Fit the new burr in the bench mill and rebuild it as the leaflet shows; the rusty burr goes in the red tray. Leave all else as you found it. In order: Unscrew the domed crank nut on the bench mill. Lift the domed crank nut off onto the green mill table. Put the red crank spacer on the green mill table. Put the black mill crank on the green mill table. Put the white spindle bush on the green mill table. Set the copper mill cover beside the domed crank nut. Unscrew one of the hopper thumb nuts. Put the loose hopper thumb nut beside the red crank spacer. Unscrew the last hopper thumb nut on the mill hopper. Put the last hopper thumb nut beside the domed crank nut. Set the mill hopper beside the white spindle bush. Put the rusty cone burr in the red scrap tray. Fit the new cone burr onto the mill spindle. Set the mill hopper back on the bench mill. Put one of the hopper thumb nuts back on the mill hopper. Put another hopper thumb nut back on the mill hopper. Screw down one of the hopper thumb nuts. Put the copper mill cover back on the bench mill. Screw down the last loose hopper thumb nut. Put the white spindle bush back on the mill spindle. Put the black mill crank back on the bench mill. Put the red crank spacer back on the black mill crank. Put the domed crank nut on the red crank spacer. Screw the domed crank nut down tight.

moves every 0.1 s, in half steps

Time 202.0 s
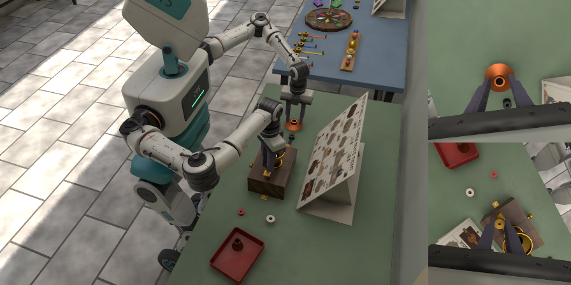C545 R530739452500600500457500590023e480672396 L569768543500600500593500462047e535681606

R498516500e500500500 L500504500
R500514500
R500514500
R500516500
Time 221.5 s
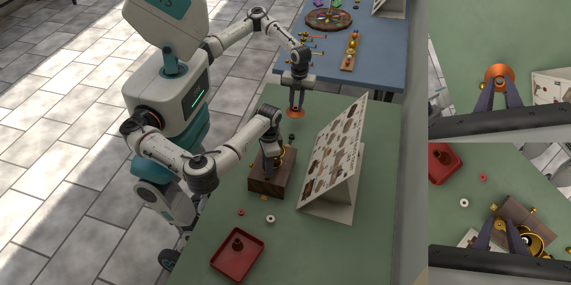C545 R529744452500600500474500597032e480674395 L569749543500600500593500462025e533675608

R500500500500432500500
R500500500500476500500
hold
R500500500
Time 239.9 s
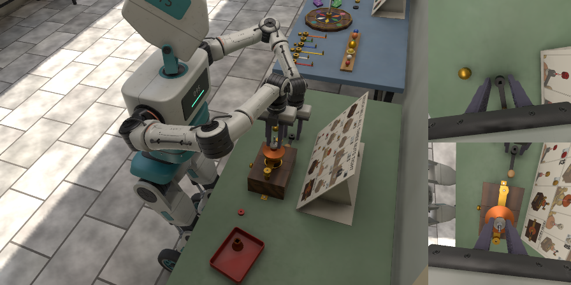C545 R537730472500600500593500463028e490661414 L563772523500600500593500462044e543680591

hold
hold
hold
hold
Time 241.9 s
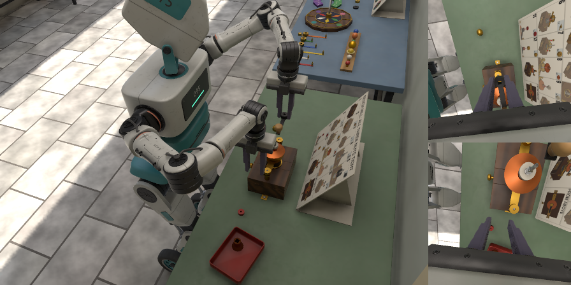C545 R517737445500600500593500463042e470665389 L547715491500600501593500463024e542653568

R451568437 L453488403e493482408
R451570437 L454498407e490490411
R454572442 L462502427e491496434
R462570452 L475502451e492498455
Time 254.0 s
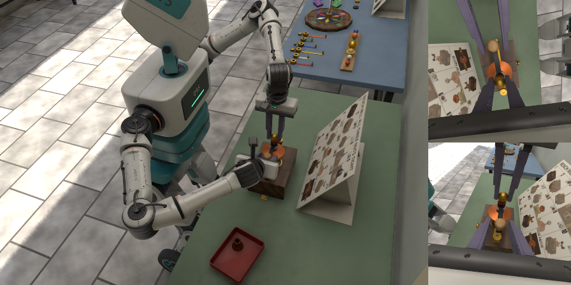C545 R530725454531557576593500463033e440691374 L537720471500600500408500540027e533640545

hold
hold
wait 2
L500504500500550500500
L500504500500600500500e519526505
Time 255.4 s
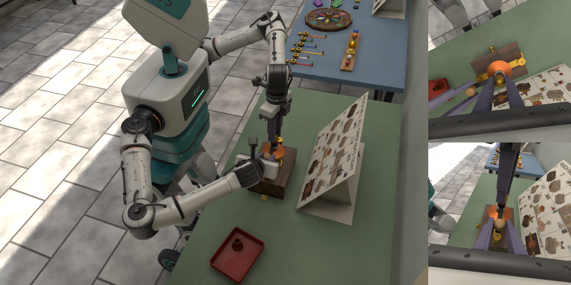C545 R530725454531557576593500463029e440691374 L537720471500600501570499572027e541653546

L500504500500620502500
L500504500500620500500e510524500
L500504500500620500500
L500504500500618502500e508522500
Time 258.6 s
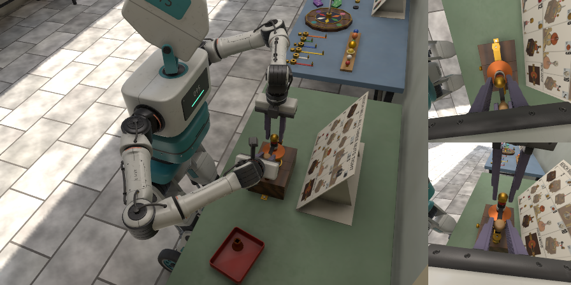C545 R530725454531557576593500463029e440691374 L537721471500600500596500474035e543659546

L500500500500382500500
L500500500500382500500e491476502
L500500500500382500500
L500498500500382500500
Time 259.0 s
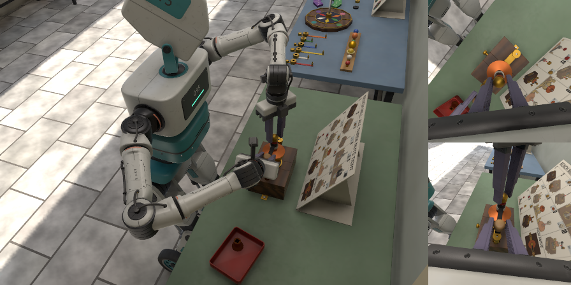C545 R530725454531557576593500463029e440691374 L537721471500600500581500559035e541654546

L500500500500384500500e487476501
L500500500500384500500
L498498500500382500500e485472501
L498500500500382500500
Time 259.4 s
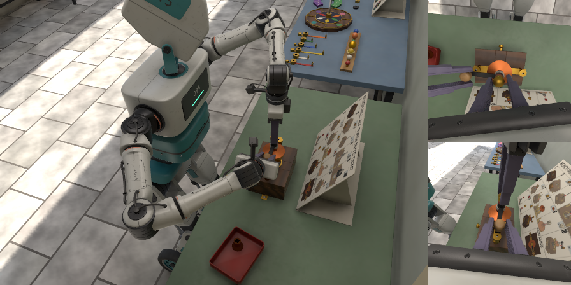C545 R530725454531557576593500463029e440691374 L537721471500600501505499600035e539649546

L500500500500382500500e484472500
L502500500498382500500
L500498500498382500500e480470499
L500500500500390500481
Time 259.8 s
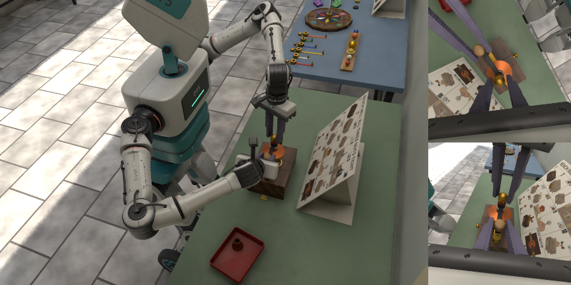C545 R530725454531557576593500463029e440691374 L537721471500600500425500566035e535642545

L500500500500432500500
L500500500
hold
L500500500500500500500
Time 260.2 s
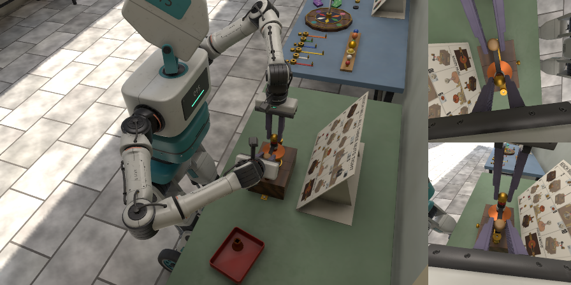C545 R530725454531557576593500463029e440691374 L537721471500600500409500540027e533641545

hold
L500500500500508500500
L500500500500550500500e508508502
L500500500500594500500
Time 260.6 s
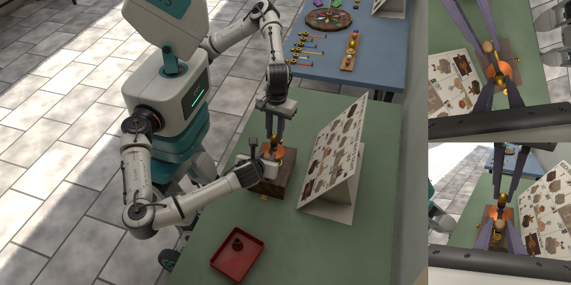C545 R530725454531557576593500463029e440691374 L537721471500600500422500562027e534641545

L500500500500614500500
L500500500500618500500e518528504
L500500500500618500500
L500500500500618500500e514526501
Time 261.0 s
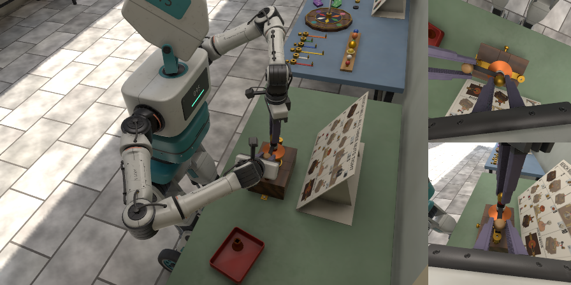C545 R530725454531557576593500463029e440691374 L537721471500600500500500600027e538648546

L502500500500618500500
L500500498500618500500e512524501
L500500498500618500500
L500500498500618500500e510522500
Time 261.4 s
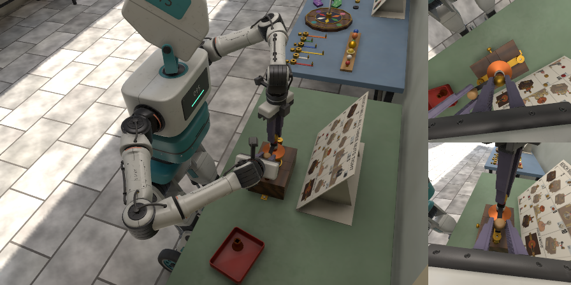C545 R530725454531557576593500463029e440691374 L537721471500600501578499563027e541654545

L500500500498618501500
L500500500498618501500e510520502
L498500500500618500500
L498500500500618500500
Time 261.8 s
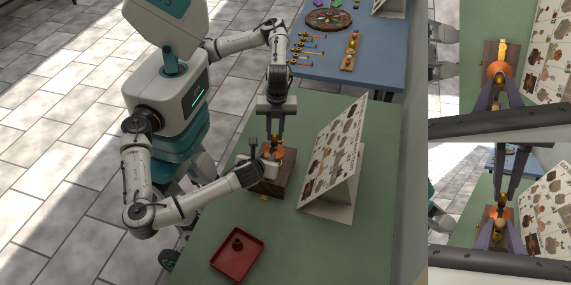C545 R530725454531557576593500463029e440691374 L537721471500600501598500478027e543658545

L500500500500618500500e506520499
L500500500500618502500
L500500500500618502500e504516499
L500500500500618500500
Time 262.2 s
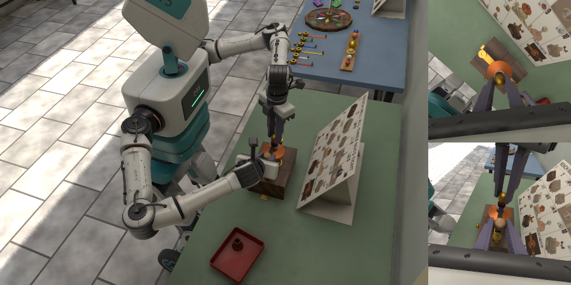C545 R530725454531557576593500463029e440691374 L537721471500600501544500410027e544663545

L500500500500618500500
L500500500500618500500e504514499
L500500500500618500500
L500500500500618500500
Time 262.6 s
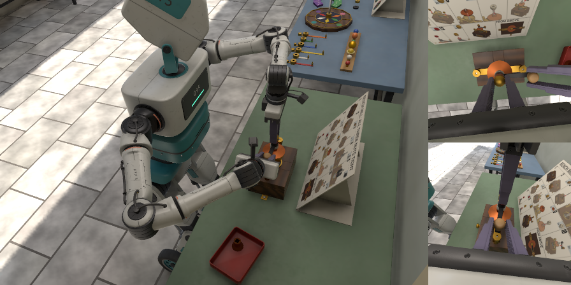C545 R530725454531557576593500463029e440691374 L537721471500600501457501410027e545666544

L500500500500618500500e502512499
L500500500500610502514
L500500500500568500508
L498500500500524500500
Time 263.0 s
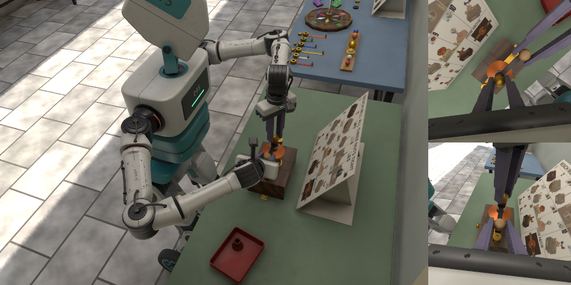C545 R530725454531557576593500463029e440691374 L537721471500600501412501453028e546669544

hold
L500500500
hold
hold
hold
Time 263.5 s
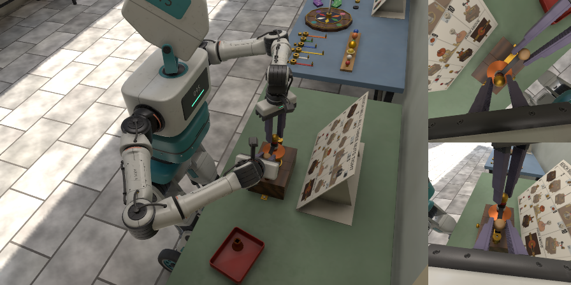C545 R530725454531557576593500463029e440691374 L537721471500600501412500453035e546669543

L500500500500450500500
L500500500500400500500e498486508
L500500500500382500500
L500498500500382500500
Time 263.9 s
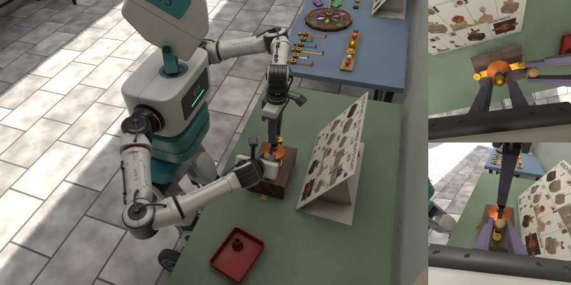C545 R530725454531557576593500463029e440691374 L537721471500600500463500407035e545667544

L500500500500382500500e496482507
L500500500500382498500
L500500500500382498500
L500500500500382500500e495482503
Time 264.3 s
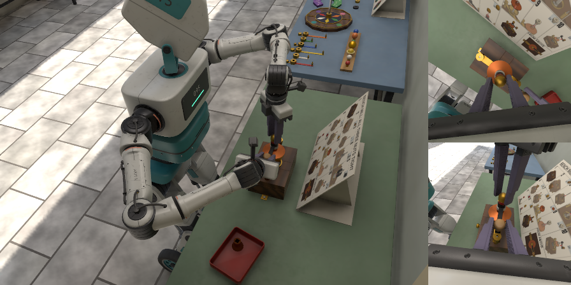C545 R530725454531557576593500463029e440691374 L537721471500600500550500413035e545664545

L502500500500382500500
L500498500500382500500
L500498500500382500500e493480503
L500500500500382500500
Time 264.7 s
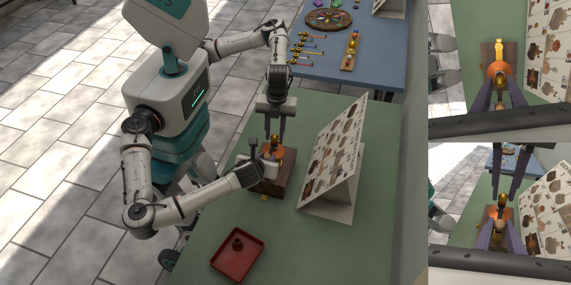C545 R530725454531557576593500463029e440691374 L537721471500600500599500485035e543659545

L500500500500384500500e491476502
L498500500500384500500
L500498500500382500500
L500500500500382500500e489476502
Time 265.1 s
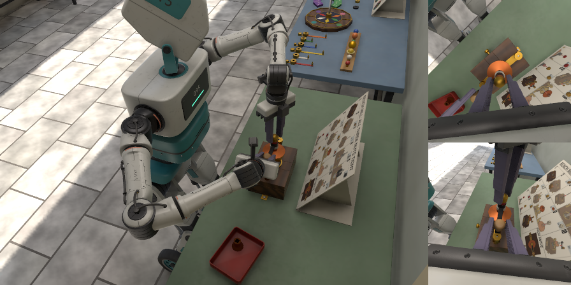C545 R530725454531557576593500463029e440691374 L537721471500600501574500568035e542655546

L500500500500382500500
L500500500500382500500
L500500500498382500500e487474501
L500500500500382500500
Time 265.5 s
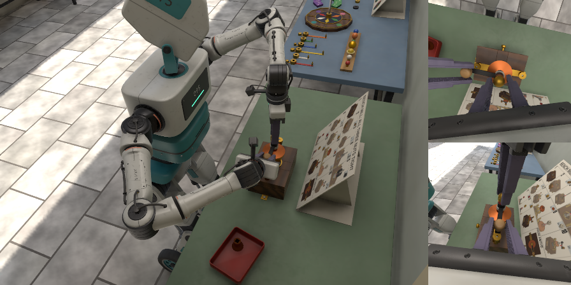C545 R530725454531557576593500463029e440691374 L537721471500600500493500600035e539649546

L500498500500382500500e482470498
L500500500500382500500
L500500500500384500500
L500500500500392500480e480472497
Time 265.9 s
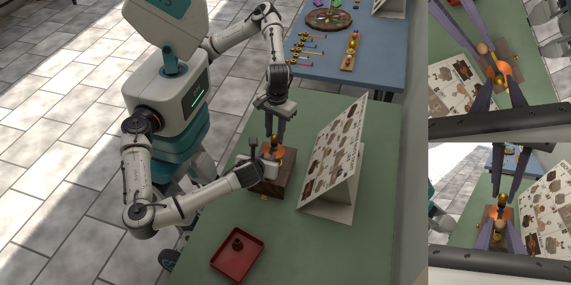C545 R530725454531557576593500463029e440691374 L537721471500600501418499558035e535644545

L500498498498432500500
L500498500498476500500
hold
L500500500
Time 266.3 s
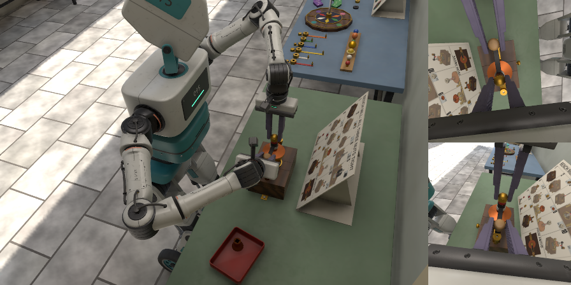C545 R530725454531557576593500463029e440691374 L537720471500600500408500540027e533641545

hold
L500500500500508500500
L500500500500550500500
L500500500500594500500
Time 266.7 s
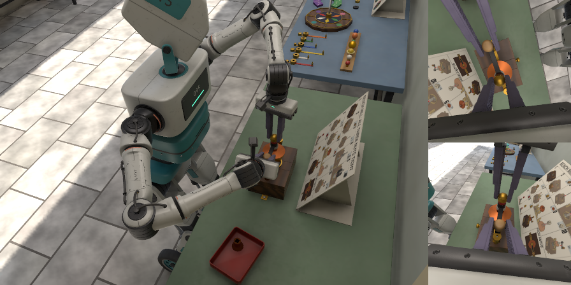C545 R530725454531557576593500463029e440691374 L537720471500600500422500563027e534642545

L500500500500614500500e518526502
L500500500500618500500
L500500500500618500500e516526502
L500500500500618500500
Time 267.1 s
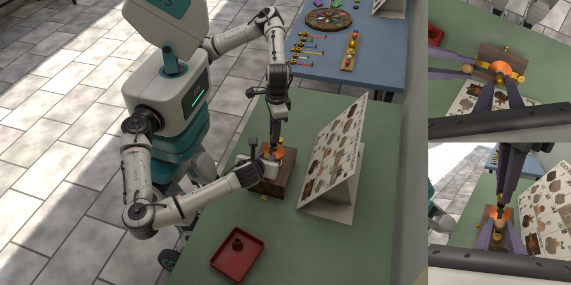C545 R530725454531557576593500463029e440691374 L537720471500600500500500600027e538648546

L500500500500618500500e514526501
L500500500500618500500
L500500500500618500500e510522500
L500500500500618500500
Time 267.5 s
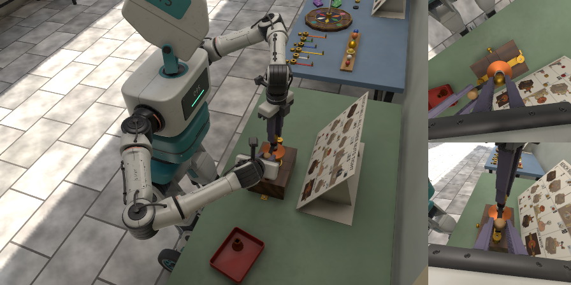C545 R530725454531557576593500463029e440691374 L537721471500600501578499563027e541654546

L500500500500618500500e510524500
L500500500500618502500e508520500
L500500500500618502500
L498500500498618500500e508520500
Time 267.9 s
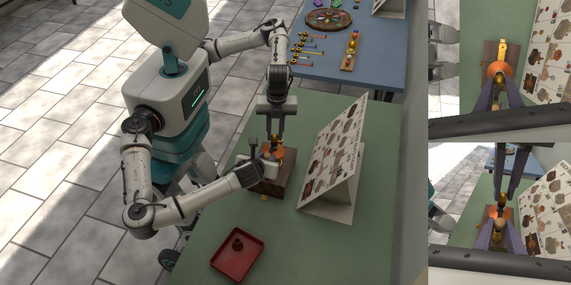C545 R530725454531557576593500463029e440691374 L537721471500600501598500478027e543659545

L498500500498618500500
L500500500500618502500e506518501
L500500498500616502500
L500502500500616500500
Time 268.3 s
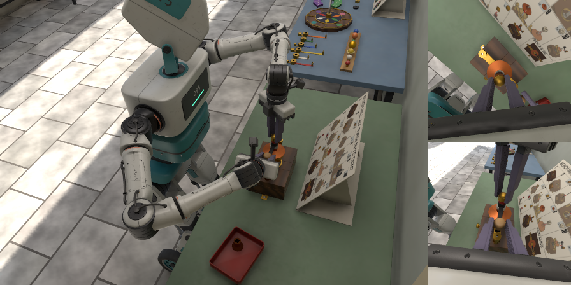C545 R530725454531557576593500463029e440691374 L537721471500600500545500411027e544663545

L500502500500618500500e503514497
L500502500500618500500
L500502500500618500500
L500502500500618500500e504514501
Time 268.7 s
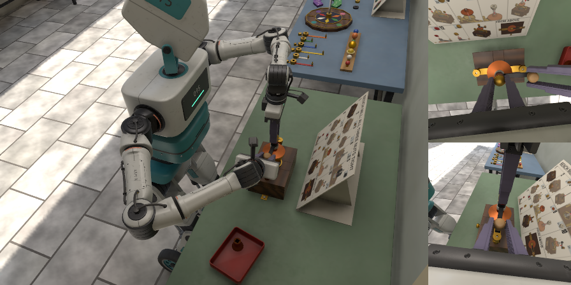C545 R530725454531557576593500463029e440691374 L537721471500600501458501409027e545667544

L500502500500618500500
L500502500500610500515
L500502498500570500508
hold
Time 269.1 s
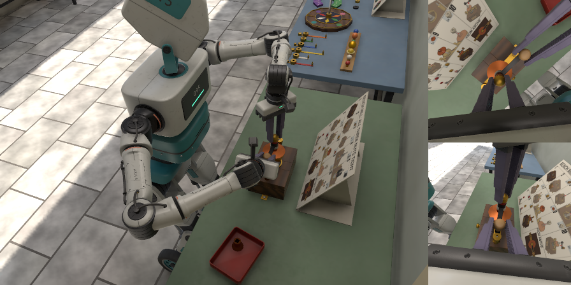C545 R530725454531557576593500463029e440691374 L537721471500600501412501453029e546669543

hold
L500500500
hold
L500500500500492500500
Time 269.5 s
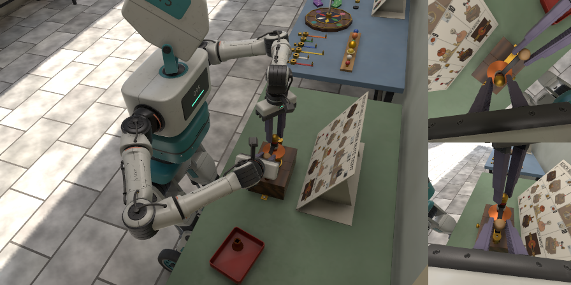C545 R530725454531557576593500463029e440691374 L537721471500600501412501452035e546670543

L500500500500450500500e499488506
L500500500498406500500
L500498500498386500500
L500500500500382500500e497484505
